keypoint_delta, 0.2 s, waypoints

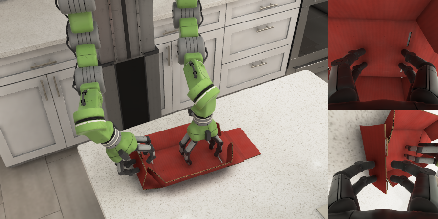R -92 857 770, 50 85 17, 80 -53 29, 30, tips 19 -23 130, 18 23 131, -18 23 131, -18 -23 131. L 94 905 848, 0 100 -1, 93 0 36, 80, tips 19 48 147, 18 -48 147, -18 -48 147, -18 47 146. Base. Camera 923, -2 64 77, 100 3 0

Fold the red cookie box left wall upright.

R508524505519490508508490505t500501500i500500500m500500500r500499500 L499514501507500506493501500i500492501m500501500r500500501 B500500500
